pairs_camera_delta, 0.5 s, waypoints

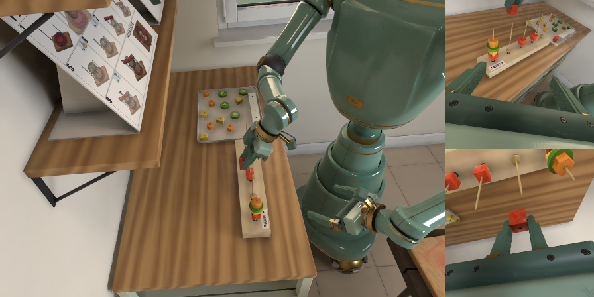R 67 38 988, -41 64 65, 3 72 -69, 27. L 279 144 874, -58 -13 81, 73 -52 44, 110. Camera 1719, -6 -69 -72

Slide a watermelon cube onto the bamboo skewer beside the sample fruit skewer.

R: position x=+3 y=+10 z=-8 rotation rx=+0.0 ry=-0.3 rz=-0.4 grip=-3 | L: position x=+0 y=+0 z=+0
